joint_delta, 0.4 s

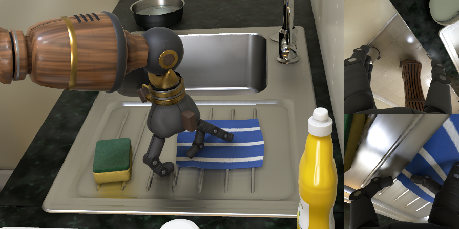R joints 7 33 65 36 -72 -17, 469 -525 2, 8 1 -100, 100 5 8, 34, tips 0 -26 128, 23 102 130, 0 25 131, -23 103 129. L joints 48 0 52 0 -100 90, 698 237 210, 0 0 -100, 0 -100 0, 126, tips 0 76 145, 23 -74 147, 0 -74 147, -23 -74 147. Torso joints 919. Camera 5 -1208 603, 48 71 -51, 79 -60 -10

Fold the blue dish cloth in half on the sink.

R501499498500502499490t500504501i500501499m500493500r500500500 L501500498500501500500
